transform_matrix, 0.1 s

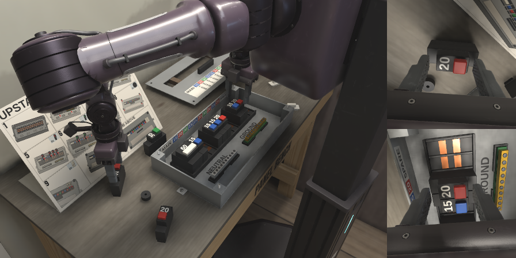R 303 -78 921, 0 1 -100, -99 -15 0, 56. L 336 381 894, -1 0 -100, 70 -71 -1, 59. Base. Camera -269 659 1572, 55 -52 -65, -69 -72 -1
right matrix: 0.152 -0.988 -0.003 0.303 -0.988 -0.152 0.006 -0.078 -0.006 0.002 -1.000 0.921; gripper: 0.056
left matrix: 0.711 0.703 -0.006 0.336 0.704 -0.711 0.004 0.381 -0.001 -0.007 -1.000 0.894; gripper: 0.059
base: 0.000 0.000 0.000

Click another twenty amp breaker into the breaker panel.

right matrix: -0.031 -1.000 -0.003 0.309 -1.000 0.031 0.005 -0.088 -0.005 0.003 -1.000 0.939
left matrix: 0.711 0.703 -0.003 0.335 0.703 -0.711 0.004 0.382 0.001 -0.005 -1.000 0.884
